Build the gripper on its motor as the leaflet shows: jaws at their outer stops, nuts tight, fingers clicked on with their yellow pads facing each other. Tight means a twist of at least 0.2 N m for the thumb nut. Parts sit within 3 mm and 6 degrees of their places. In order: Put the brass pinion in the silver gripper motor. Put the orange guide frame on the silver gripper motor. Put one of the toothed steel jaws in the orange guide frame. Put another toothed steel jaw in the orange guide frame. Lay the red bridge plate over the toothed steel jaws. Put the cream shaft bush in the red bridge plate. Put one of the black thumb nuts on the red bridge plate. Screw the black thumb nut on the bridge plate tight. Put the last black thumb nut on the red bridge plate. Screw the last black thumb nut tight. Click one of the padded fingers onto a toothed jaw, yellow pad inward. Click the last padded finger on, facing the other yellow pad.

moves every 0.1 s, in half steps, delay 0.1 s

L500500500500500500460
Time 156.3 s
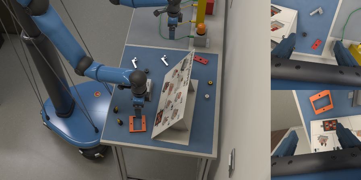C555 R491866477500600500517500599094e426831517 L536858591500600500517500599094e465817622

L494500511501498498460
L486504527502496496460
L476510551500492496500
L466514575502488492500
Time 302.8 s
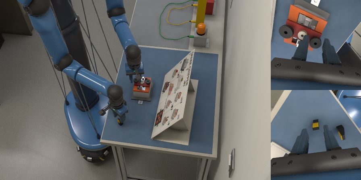C555 R462906488499600500429500571039e397842534 L484899542500600500400500495036e461843619

hold
hold
hold
hold
L498500499502546501500
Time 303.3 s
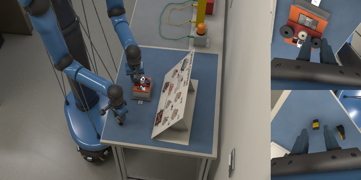C555 R462906488499600500429499571039e398842534 L484899542500600500400500495025e461843619

L498500499502592501500
L498500499500610500500
L496500498500612500500
L496500500500612500500
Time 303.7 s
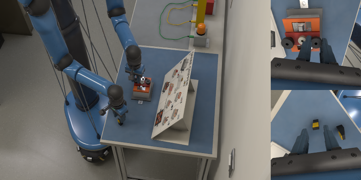C555 R462906488499600500429500571039e398842534 L485899542500600500412500548024e461843618

L496500500500612500500
L496500500500610500500
L496500500500612500500
L496500500500612500500
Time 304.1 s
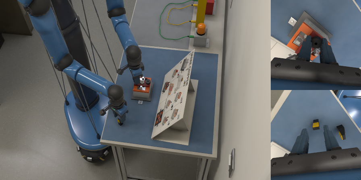C555 R463906488499600500429499571039e398842534 L485899542500600500477500597024e461843618

L495500502500612500500
L495500502500612500500
L496500503501612498500
L496500503501610498500
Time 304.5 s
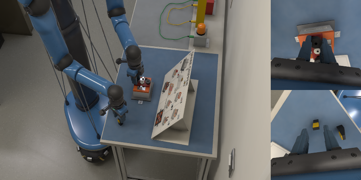C555 R462906488499600500429499571039e397842534 L485899542501600500557500582024e461843618

L496500503503612499500
L496500503503612499500
L496500503503610499500
L498500504503612499500
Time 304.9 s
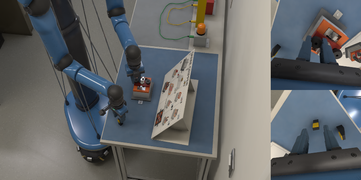C555 R462906488499600500429499571039e397842534 L484899542501600499599500512024e461843619

L498500504501612498500
L498500504501612498500
L498500504501610498500
L499500502501596498500
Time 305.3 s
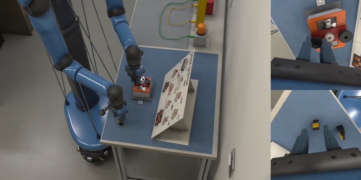C555 R462906488499600500429499571039e397842534 L484899542500600499576499435024e461843619

L499500502501584498500
L497500501500576500500
L497500501500566500500
L499500502501546498500
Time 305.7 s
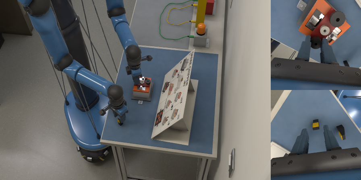C555 R462906488499600500429499571039e397842534 L484899542500600499522499402027e461843619

L499500502500526500500
L499500502500518500500
L502500501500516500500
L500500500500514500500
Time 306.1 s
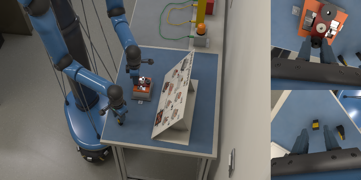C555 R462906488499600500429500571039e397842534 L484899542500600499496499400025e461843619

L500500500500514500500
hold
hold
R497502501 L499500502500502500512
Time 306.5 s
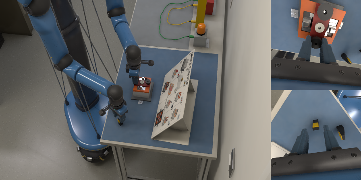C555 R462906488499600500429500571039e397842534 L484899542500600500488500401024e461843619

R496508500
R497524501
R499536502
R500534500
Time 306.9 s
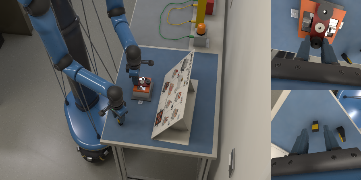C555 R462909488499600500429499571039e397842534 L484899542500600500487500401036e461843619

R500522500
R500510500
hold
R500500500
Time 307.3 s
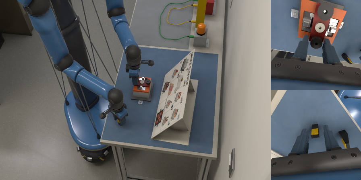C555 R462914488499600500429499571039e398842534 L484899542500600500487500401036e461843619

R500500500499498497462
hold
R500500500500500500500
hold
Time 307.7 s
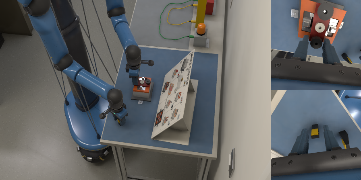C555 R462914488500600500429500570039e397842534 L484899542500600500487500401036e461843619

hold
hold
hold
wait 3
R501482503 L500482500
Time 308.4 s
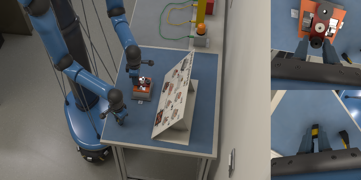C555 R462914488500600500429500570016e398842534 L484899542500600500487500401036e461843619

R504464509500498500500 L503464504500498500500
R516450531500492500500 L518460527500490500500
R526442554500484500500 L535468554500478500500
R534442569502480501500 L549482575500470500500
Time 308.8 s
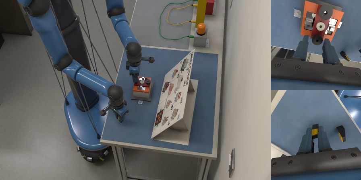C555 R464908491501600500427501568016e397842535 L486893544500600499490499400036e461843620

R539446577502480501500 L559498587500466500500
R541452577500478500500 L561508590501464498500
R541456577502478501500 L561512588503462499500
R543458578502478501500 L561514588503462499500
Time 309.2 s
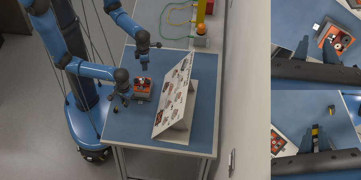C555 R472896507500600499417501556016e397842537 L498892562500600499515499401036e455842629

R543460578502476501500 L561516588501464498500
R544462581502476501500 L560516589501464498500
R545466582503476499500 L559516587501466498500
R545472584501476498500 L546514569503472499500
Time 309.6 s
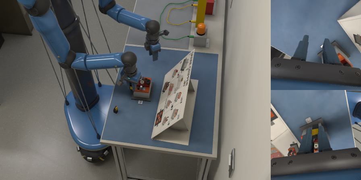C555 R481887524499600500409500540016e404842538 L511895581500600499542499409036e448841630

R545482584500476500500 L532510548503482499500
R541506577502478501500 L518504523501492498500
R536526566503482499500
R520536540501488498500 L500500500
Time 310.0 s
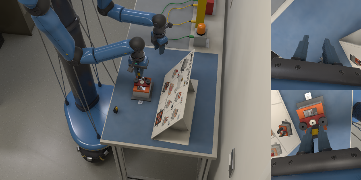C555 R491884542499600500403500523016e412840541 L518897592500600499555500417036e447841628

R508536515
R501522503
hold
hold
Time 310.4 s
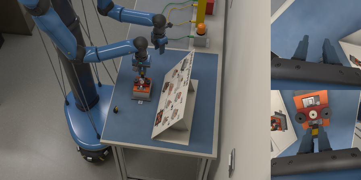C555 R494890548500600500402500518016e414839542 L518897592500600500555500417036e447841628

R501500498
hold
R501500498
R502500496500502500500
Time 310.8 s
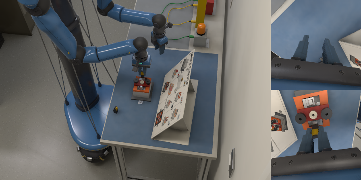C555 R494891548500600500402500518016e414839542 L518897592500600500555500417036e447841628

R502500496
R499502497
R498506499
R500510500
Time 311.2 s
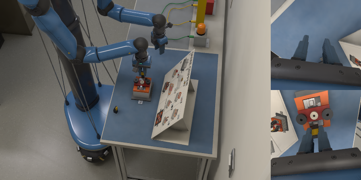C555 R494891547500600500402500519016e414839542 L518897592500600500555500417036e447841628

R500510500
R500508500
R500508500
R500510500
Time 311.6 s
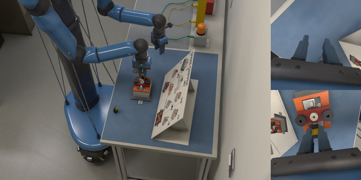C555 R494893547500600500402500519016e414839542 L518897592500600500555500417036e447841628

R500510500
R499510502
R499510502
R500510500
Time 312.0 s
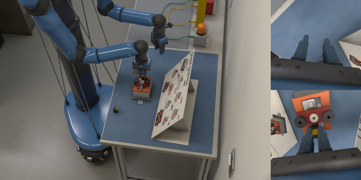C555 R494895547500600500402500519016e414839542 L518897592500600500555500417036e447841628

R500514500
R500520500
R500524500
R503500499
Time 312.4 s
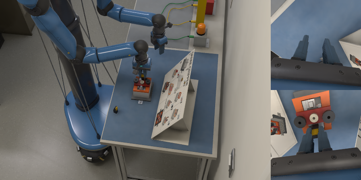C555 R494895547500600500402500519016e415839542 L518897592500600500555499417036e447841628

R500500500
hold
hold
hold
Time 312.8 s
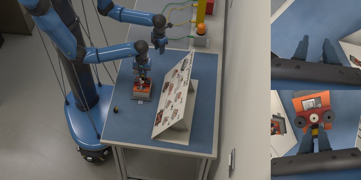C555 R494895547500600500402500519016e414839542 L518897592500600500555500417036e447841628

hold
R499496502
R499494502
R500494500
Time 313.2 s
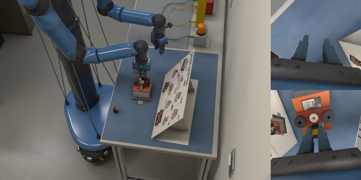C555 R494895547500600500402500519016e414839542 L518897592500600500555500417036e447841628

R500494500
hold
hold
R499498502
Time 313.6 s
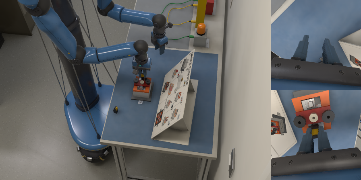C555 R494895547500600500402500519016e414839542 L518897592500600500555500417036e447841628

hold
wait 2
R500500500
hold
hold
